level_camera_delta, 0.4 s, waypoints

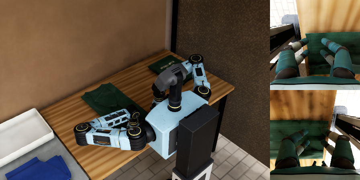R 98 1254 1265, 0 100 0, 62 0 -78, 32, tips 19 -24 131, 19 24 131, -19 24 131, -19 -24 131. L -60 1295 1111, 0 100 0, -63 0 78, 31, tips 19 24 131, 19 -24 131, -19 -24 131, -19 23 131. Base. Camera 1364, -3 64 77, 100 4 0

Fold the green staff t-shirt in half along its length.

R509556473500500500498t500502500i500499500m500499500r500501500 L504521495500500500498t500499500i500501500m500501500r500498500 B500500500
